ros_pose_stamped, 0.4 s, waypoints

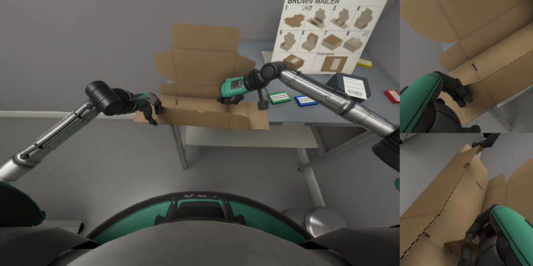R 505 -111 37, 23 -2 -97, 13 99 1, 0, tips 16 35 106, 20 49 107, 7 45 59, -10 43 56, -22 42 51. L 416 162 63, -6 -16 -99, -99 11 4, 36, tips 15 -21 125, 23 -72 125, 6 -72 125, -10 -40 66, -22 -39 60. Base. Head 0 57. Camera 85 1 515, 50 0 -86, 0 -100 0
right_pose: {position: {x: 0.5053, y: -0.1115, z: 0.0367}, orientation: {x: 0.065, y: 0.991, z: -0.003, w: 0.117}}
right_gripper: {position: 0.0000}
right_thumb: {thumb_x: 0.0160, thumb_y: 0.0354, thumb_z: 0.1061}
right_index: {index_x: 0.0195, index_y: 0.0495, index_z: 0.1068}
right_middle: {middle_x: 0.0071, middle_y: 0.0453, middle_z: 0.0588}
right_ring: {ring_x: -0.0103, ring_y: 0.0428, ring_z: 0.0563}
right_little: {little_x: -0.0220, little_y: 0.0421, little_z: 0.0512}
left_pose: {position: {x: 0.4164, y: 0.1616, z: 0.0629}, orientation: {x: 0.666, y: -0.741, z: 0.038, w: 0.075}}
left_gripper: {position: 0.0365}
left_thumb: {thumb_x: 0.0150, thumb_y: -0.0206, thumb_z: 0.1247}
left_index: {index_x: 0.0233, index_y: -0.0722, index_z: 0.1254}
left_middle: {middle_x: 0.0060, middle_y: -0.0721, middle_z: 0.1252}
left_ring: {ring_x: -0.0100, ring_y: -0.0400, ring_z: 0.0661}
left_little: {little_x: -0.0216, little_y: -0.0390, little_z: 0.0601}
base: {forward: 0.0000, left: 0.0000, turn_left: 0.000}
head: {pan: 0.001, tilt: 0.999}

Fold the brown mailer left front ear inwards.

right_pose: {position: {x: 0.5056, y: -0.1151, z: 0.0184}, orientation: {x: 0.064, y: 0.993, z: -0.003, w: 0.100}}
right_thumb: {thumb_x: 0.0205, thumb_y: 0.0553, thumb_z: 0.0936}
right_index: {index_x: 0.0237, index_y: 0.0335, index_z: 0.0937}
right_middle: {middle_x: 0.0065, middle_y: 0.0448, middle_z: 0.0624}
right_ring: {ring_x: -0.0105, ring_y: 0.0431, ring_z: 0.0561}
right_little: {little_x: -0.0216, little_y: 0.0421, little_z: 0.0513}
left_pose: {position: {x: 0.4300, y: 0.1303, z: 0.0612}, orientation: {x: 0.739, y: -0.668, z: 0.047, w: 0.071}}
left_gripper: {position: 0.0366}
left_thumb: {thumb_x: 0.0150, thumb_y: -0.0215, thumb_z: 0.1247}
left_index: {index_x: 0.0238, index_y: -0.0736, index_z: 0.1255}
left_middle: {middle_x: 0.0065, middle_y: -0.0727, middle_z: 0.1252}
left_ring: {ring_x: -0.0102, ring_y: -0.0395, ring_z: 0.0663}
left_little: {little_x: -0.0213, little_y: -0.0391, little_z: 0.0603}
